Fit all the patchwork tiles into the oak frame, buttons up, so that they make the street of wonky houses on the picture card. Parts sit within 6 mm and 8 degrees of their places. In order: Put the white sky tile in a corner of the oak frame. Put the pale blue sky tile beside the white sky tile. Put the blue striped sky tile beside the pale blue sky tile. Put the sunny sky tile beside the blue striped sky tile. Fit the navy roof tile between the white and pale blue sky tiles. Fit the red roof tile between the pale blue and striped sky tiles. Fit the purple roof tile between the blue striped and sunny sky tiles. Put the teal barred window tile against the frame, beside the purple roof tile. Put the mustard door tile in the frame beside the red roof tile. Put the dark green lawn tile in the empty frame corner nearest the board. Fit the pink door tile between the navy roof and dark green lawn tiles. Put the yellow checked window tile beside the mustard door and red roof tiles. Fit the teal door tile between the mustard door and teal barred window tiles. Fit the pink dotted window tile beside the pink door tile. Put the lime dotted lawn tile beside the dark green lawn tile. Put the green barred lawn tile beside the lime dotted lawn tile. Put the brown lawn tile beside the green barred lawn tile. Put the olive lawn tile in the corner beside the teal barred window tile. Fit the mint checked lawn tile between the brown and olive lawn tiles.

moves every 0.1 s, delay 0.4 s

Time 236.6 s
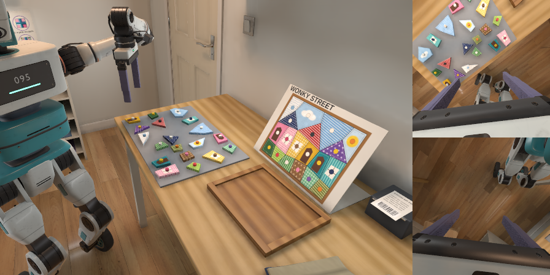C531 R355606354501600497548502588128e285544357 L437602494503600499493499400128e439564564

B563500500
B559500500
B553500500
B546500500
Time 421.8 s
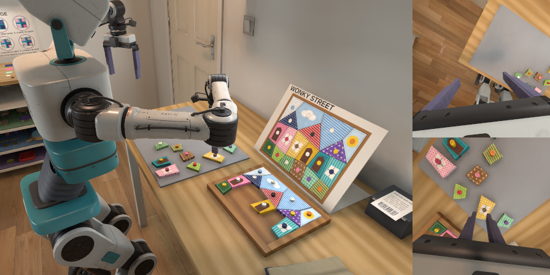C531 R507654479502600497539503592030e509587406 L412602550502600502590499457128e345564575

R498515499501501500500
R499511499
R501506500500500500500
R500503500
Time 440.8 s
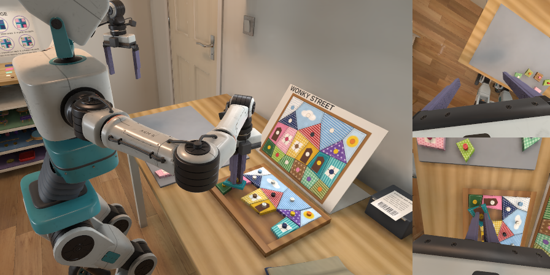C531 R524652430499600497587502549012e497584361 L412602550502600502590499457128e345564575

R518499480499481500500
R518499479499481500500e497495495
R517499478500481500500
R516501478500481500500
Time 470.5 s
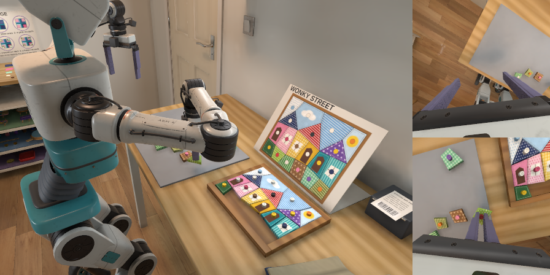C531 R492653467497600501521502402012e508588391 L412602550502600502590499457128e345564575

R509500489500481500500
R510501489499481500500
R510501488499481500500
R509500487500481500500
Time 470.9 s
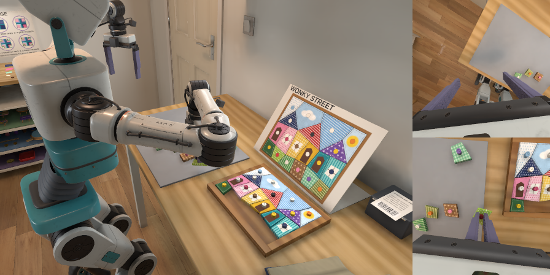C531 R495652462497600501548502412012e507588385 L412602550502600502590499457128e345564575

R508500488500481500500e496495486
R509500488500480500500e495495486
R510500488500480500500
R510501488500481500500
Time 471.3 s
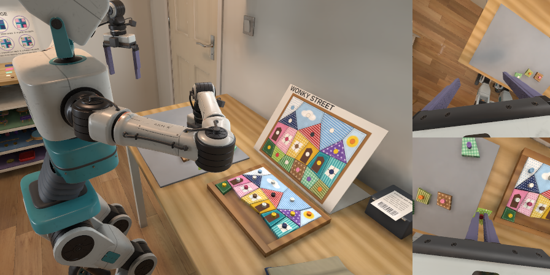C531 R499652457497600499571502430012e505587380 L412602550502600502590499457128e345564575

R510501488500481500500
R510499489500481500500
R509500489500481500500
R508499489500481500500
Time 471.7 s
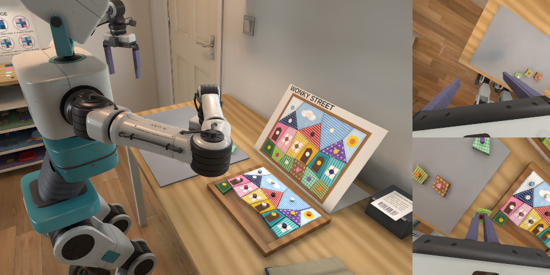C531 R502652450497600498591502458012e503586373 L412602550502600502590499457128e345563575

R508498489500481500500
R508498488500481500500
R509500487500480500500
R510501487499480500500
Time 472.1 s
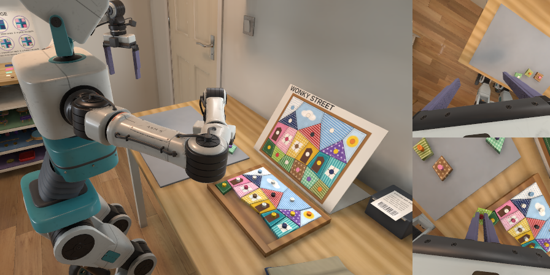C531 R505652446497600498598502482012e501585369 L412602550502600502590499457128e345563575

R509501488499481500500
R508500488500481500500
R508500488500481500500
R509500488500481500500
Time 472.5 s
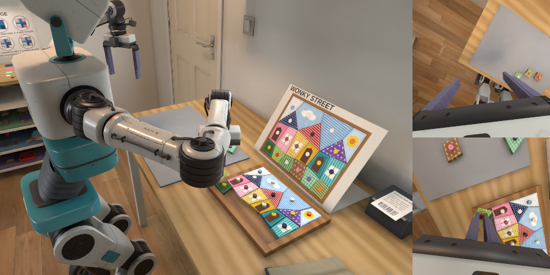C531 R509652440498600497599502512012e498584364 L412602550502600502590499457128e345563575

R510502488500481500500
R510503487500481500500
R508503488500480500500
R507503491500481500500
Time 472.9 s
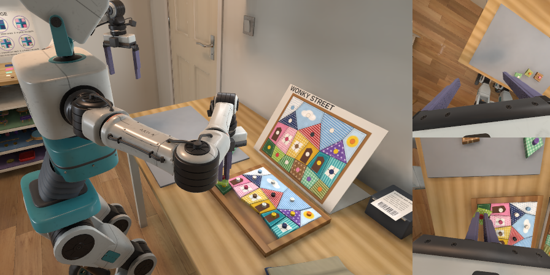C531 R513652433499600497590502544012e496584360 L412602550502600502590499457128e345563575

R506504494500483499500
R504505496500486500500
R502505497500490500500
R501504498500494500500
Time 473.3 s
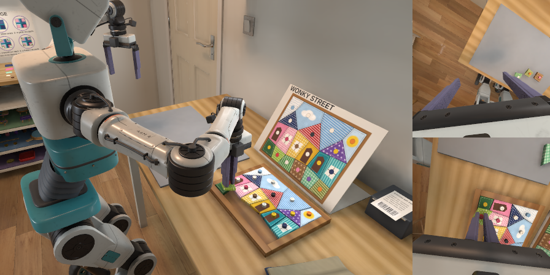C531 R516653428500600497576502565012e494584357 L412602550502600502590499457128e345563575

R501504499
R501504499
R500504500
R500504500
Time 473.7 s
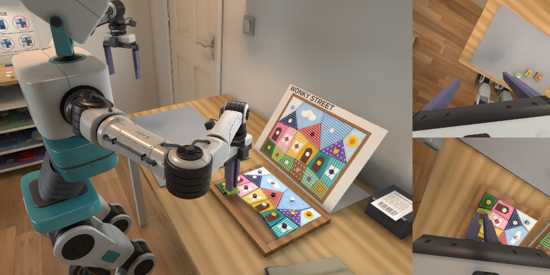C531 R518655425501600497559502581012e493584356 L412602550502600502590499457128e345563575

R500504500
R500503500
R500502500
hold
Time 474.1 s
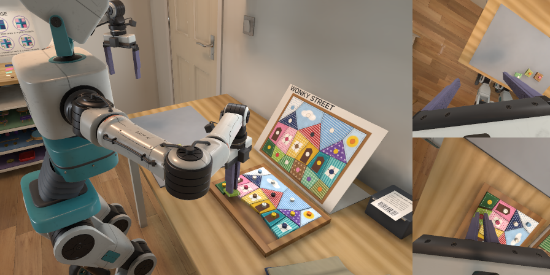C531 R518657425501600497558502581012e493584356 L412602550502600502590499457128e345563575

hold
hold
hold
hold
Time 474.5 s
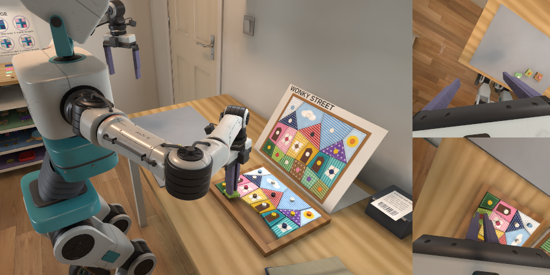C531 R519658425501600497558502581012e493584356 L412602550502600502590499457128e345563575

hold
hold
hold
R500501500
R500502500500499500500
R500502500
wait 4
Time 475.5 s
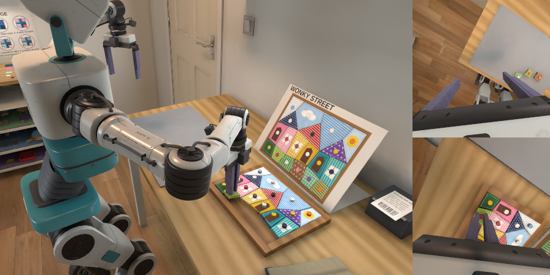C531 R519659425501600497558502582012e493585356 L412602550502600502590499457128e345563575

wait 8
R500501501
R500501501500501500500
R500501500
R500501499
R500501499
R500501500
R500501500
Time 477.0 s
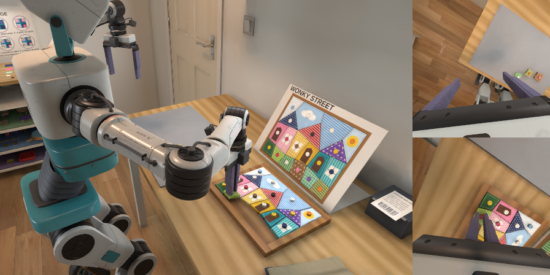C531 R519659425501600497558502581012e493585356 L412602550502600502590499457128e345563575

R500502500
hold
R501501500
R501502500
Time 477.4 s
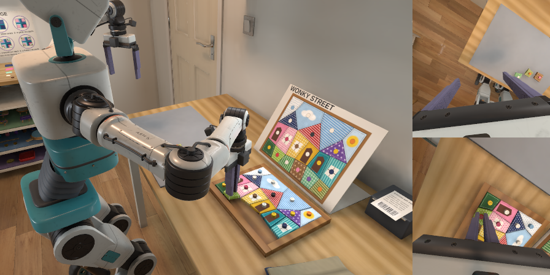C531 R519660425501600497558502581012e493585356 L412602550502600502590499457128e345563575

R500502500
R499502500
hold
hold
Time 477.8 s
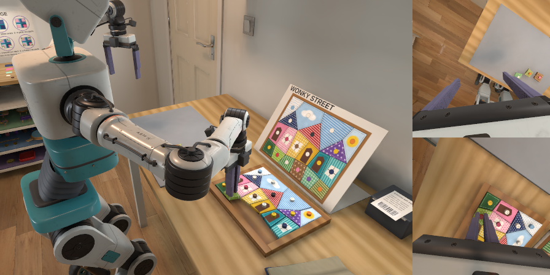C531 R519660425501600497558502581012e493585356 L412602550502600502590499457128e345563575

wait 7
R500501500
R500501501
hold
hold
hold
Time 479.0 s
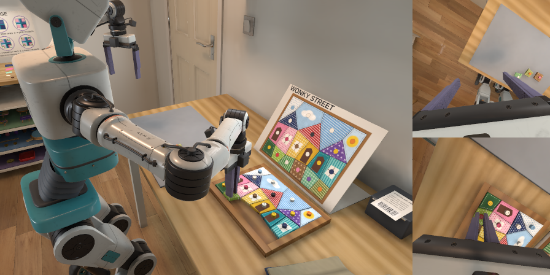C531 R519661425501600497558502581012e493585356 L412602550502600502590499457128e345563575

R500501500
hold
R500501501
R500501501
hold
